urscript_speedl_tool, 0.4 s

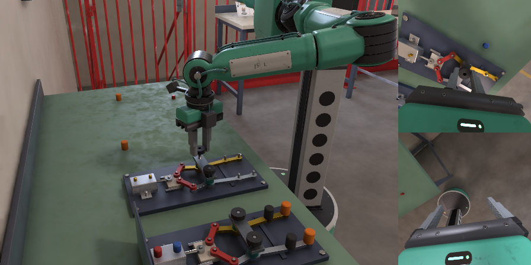R -87 253 1712, 1 100 0, 3 0 100, 110. L 0 458 780, 0 100 0, 79 0 61, 29. Base. Camera 1397, 0 47 88, 100 0 0

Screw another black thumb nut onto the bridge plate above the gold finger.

speedl(in_tool([0.000, 0.000, 0.000, 0.00, 0.00, 0.00]), a=5) # right
rq_move(0) # right
speedl(in_tool([-0.002, 0.001, 0.007, 0.00, 0.00, 0.00]), a=5) # left
rq_move(255) # left
set_base([0.000, 0.000, 0.000])
